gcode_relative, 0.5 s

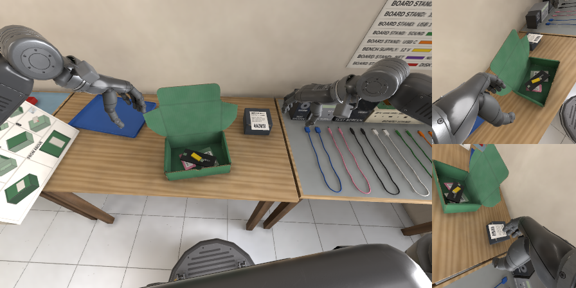R 440 -340 1022, 13 -6 -99, 80 60 7, 68, tips 15 7 124, 21 91 125, 4 90 126, -12 90 122, -28 86 109. L 470 169 1070, -14 -4 -99, -80 59 9, 63, tips 15 -11 124, 21 -88 126, 4 -89 125, -12 -90 122, -28 -86 109. Base. Head -9 51. Camera 74 -12 1413, 60 -10 -79, -16 -99 0

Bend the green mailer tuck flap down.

T1 G91 G1 X41.0 Y104.8 Z42.1 A-10.5 B-0.8 C-15.4 S47.5
T1 M100 (thumb) 0.0 2.7 0.1
T1 M100 (index) 0.0 -10.8 0.1
T1 M100 (middle) 0.0 -7.8 0.1
T1 M100 (ring) 0.0 -7.7 0.0
T1 M100 (little) 0.1 -3.8 0.0
T2 G91 G1 X97.4 Y51.2 Z-16.6 A-8.2 B-4.4 C-10.9 S35.0
T2 M100 (thumb) -0.1 -7.1 0.0
T2 M100 (index) 0.0 12.8 0.0
T2 M100 (middle) 0.0 11.6 0.1
T2 M100 (ring) -0.3 14.2 -0.1
T2 M100 (little) 0.1 11.0 0.1
